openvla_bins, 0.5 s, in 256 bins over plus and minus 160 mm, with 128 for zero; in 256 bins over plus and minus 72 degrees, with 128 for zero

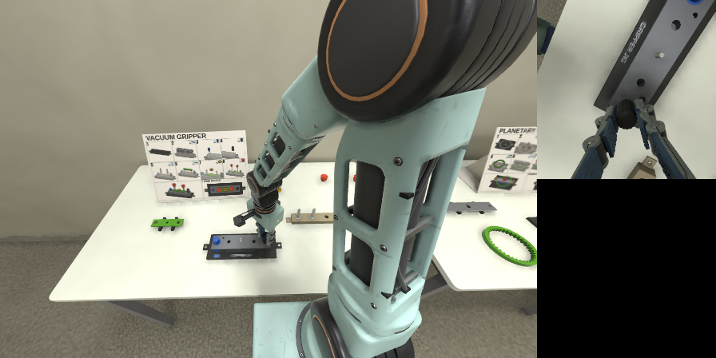R -10 200 645, 0 70 71, -72 -49 49, 25. Base. Camera 675, 0 -70 -71

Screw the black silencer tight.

128 128 128 129 188 189 0 128 128 128
